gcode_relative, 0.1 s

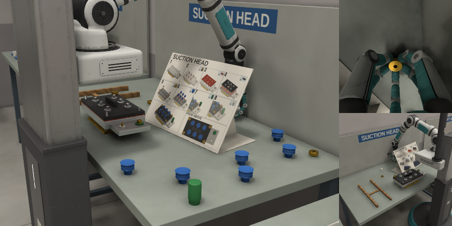R 655 38 20, 0 1 -100, 31 -95 0, 27, tips 0 -22 147, 21 -7 147, 12 17 147, -12 17 147, -20 -6 147. Base. Camera -387 -1109 526, 51 80 -31, 84 -54 0

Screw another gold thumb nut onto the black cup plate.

G91 G1 X-1.6 Y3.8 Z10.1 A0.1 B0.5 C2.4 S8.7
M100 (thumb) 0.0 3.9 -2.4
M100 (index) -5.9 1.9 -3.8
M100 (middle) -3.9 -5.2 -3.8
M100 (ring) 3.6 -4.5 -4.3
M100 (little) 6.4 2.0 -4.1
